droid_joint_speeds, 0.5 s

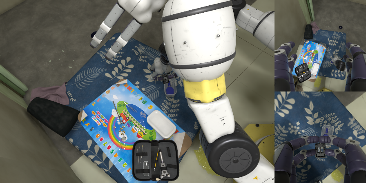R joints 110 37 -86 98 -102 98 32, 843 -295 319, 9 -16 -98, -89 -46 -1, 0, tips 29 -15 206, 29 7 203, -29 30 210, -29 -30 210. L joints 142 -10 -45 40 52 -109 123, 946 -46 975, 57 -8 -82, -16 -99 -1, 202, tips 29 117 235, 29 -117 235, -29 -117 235, -29 117 235. Torso joints 47. Camera 683 406 1454, 23 -41 -88, -94 -33 -9

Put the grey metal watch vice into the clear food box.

[-0.22, 0.13, -0.07, 0.13, -0.16, -0.13, 0.30, 1.00, 0.000, 0.000, 0.000, 0.000, 0.000, 0.000, 0.000, 0.000, 0.000, 0.000, -0.002, 0.000, 0.00, 0.00, 0.00, 0.00, 0.00, 0.00, 0.00, 0.00, 0.000, 0.000, 0.000, 0.000, 0.000, 0.000, 0.000, 0.000, 0.000, 0.000, 0.000, 0.000, 0.000]
